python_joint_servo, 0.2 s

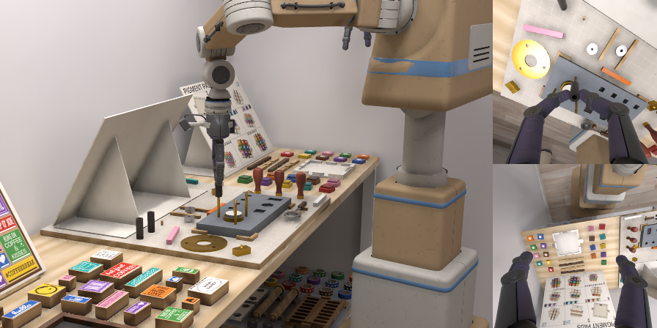R joints 132 30 -93 124 -84 40 96, 287 -194 401, 0 0 -100, 0 100 0, 126, tips 0 -74 146, 0 74 147. L joints 95 63 -117 105 -69 -4 -97, 326 426 131, -2 2 -100, 66 -75 -3, 10, tips 0 13 145, 0 -13 146. Torso joints 600. Base. Camera -598 1701 540, 54 -81 -23, -83 -56 1
right.servo_j([2.304, 0.518, -1.621, 2.164, -1.463, 0.696, 1.671])
right.gripper.move(0.126)
right.move_thumb(0.000, -0.074, 0.146)
right.move_index(0.000, 0.074, 0.147)
left.servo_j([1.665, 1.091, -2.039, 1.841, -1.210, -0.066, -1.685])
left.gripper.move(0.010)
left.move_thumb(0.000, 0.013, 0.145)
left.move_index(0.000, -0.013, 0.146)
torso.move(0.600)
base.move(0.000, 0.000, 0.000)

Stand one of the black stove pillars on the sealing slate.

left.servo_j([1.640, 1.085, -2.044, 1.827, -1.186, -0.078, -1.693])
left.gripper.move(0.000)
left.move_thumb(0.000, 0.003, 0.142)
left.move_index(0.000, 0.002, 0.140)
